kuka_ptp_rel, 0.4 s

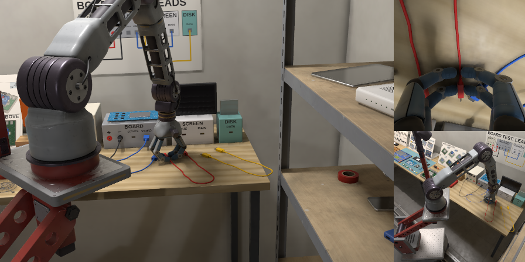R joints -20 57 105 2 18 -140, 717 183 803, -1 1 -100, -93 37 1, 6, tips 19 -11 130, 18 10 131, -18 15 130, -18 -11 131. Torso joints 518. Base. Camera -304 -957 1437, 68 66 -33, 69 -72 -3

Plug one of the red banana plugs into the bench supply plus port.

GRIP(0.0)
SET_thumb({thumb_x 0.0, thumb_y 3.6, thumb_z -1.9})
SET_index({index_x 0.0, index_y -8.1, index_z -4.1})
SET_middle({middle_x 0.0, middle_y -4.5, middle_z -3.5})
SET_ring({ring_x 0.0, ring_y 7.3, ring_z -3.8})
